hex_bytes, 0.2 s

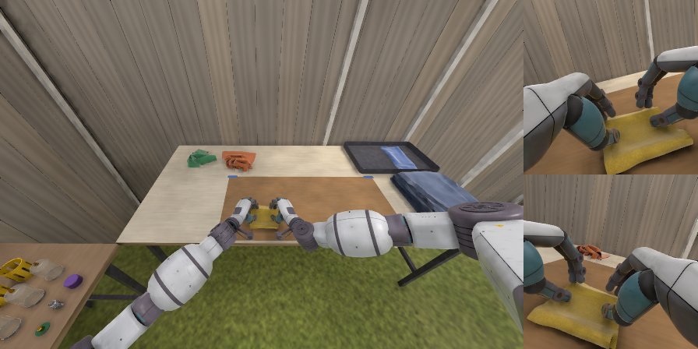R 57 721 521, -41 81 43, 0 -47 89, 26, tips 22 37 152, 30 83 155, 6 83 154. L -35 721 521, 41 81 42, 0 47 -89, 25, tips 22 -37 153, 30 -82 155, 6 -83 155. Base. Head 0 42. Camera 1550, 0 67 74, 100 0 0

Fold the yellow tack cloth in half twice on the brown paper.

8227657B7800800800B8B7F97E57FF80080080080080080081E89A7B9800800800B7B8008187FD800800800800800800800800800800800
